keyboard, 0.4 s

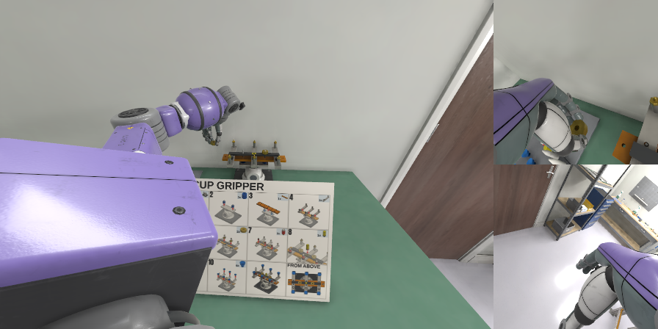R 460 40 -347, 0 100 0, 96 0 29, 96, tips 15 -12 123, 21 106 124, 4 106 125, -13 107 122. L -146 294 674, -3 100 5, 80 6 -60, 20, tips 15 -29 124, 24 -65 125, 6 -64 125, -10 -43 56. Base. Head 63 32. Camera 515, 0 52 85, 100 0 0

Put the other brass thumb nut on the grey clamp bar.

L> d79 r37 w11 x15
